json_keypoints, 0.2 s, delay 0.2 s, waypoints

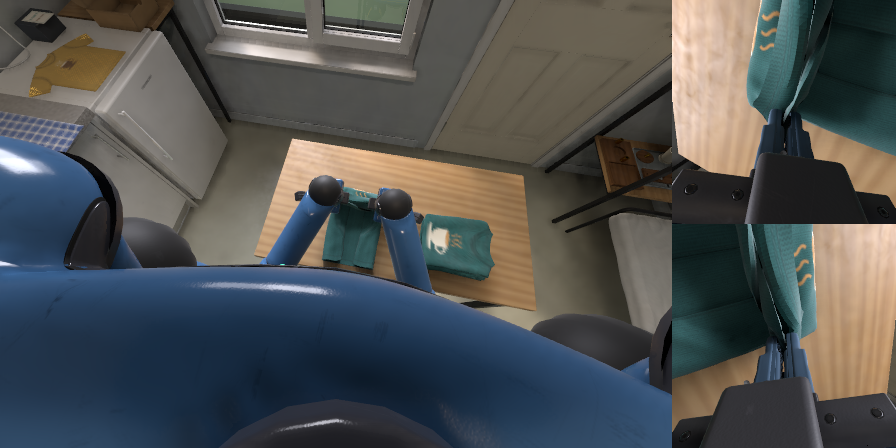R 442 -56 917, 41 5 -91, 91 0 41, 7. L 442 86 916, 40 -4 -91, -91 -4 -40, 7. Base. Camera 86 12 1620, 36 8 -93, 21 -98 0
{"right": {"points": [392.7, -62.4, 1026.4, 429.4, -56.3, 911.5, 454.2, -56.4, 922.6]}, "left": {"points": [393.2, 90.6, 1026.1, 429.3, 85.2, 911.1, 454.0, 86.1, 921.9]}, "base": [0.0, 0.0, 0.000]}

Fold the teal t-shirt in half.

{"right": {"points": [363.3, -62.8, 1026.3, 398.9, -56.8, 911.1, 424.6, -56.9, 922.4]}, "left": {"points": [361.3, 90.1, 1025.2, 397.1, 84.8, 910.0, 422.5, 85.8, 921.2]}, "base": [-0.1, 0.1, 0.000]}
